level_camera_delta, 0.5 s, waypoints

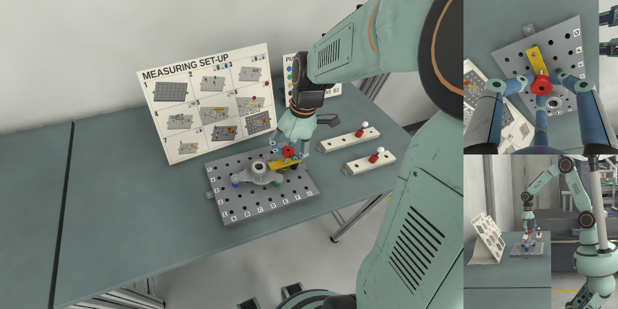R 162 501 406, 0 100 0, -52 0 -85, 28, tips 0 -21 146, 19 11 146, -20 12 146. Base. Head -18 52. Camera 624, 0 79 62, 100 0 0

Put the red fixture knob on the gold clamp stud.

R501511500500500500485t500514494i481491491m518489491 B500500500 E501500
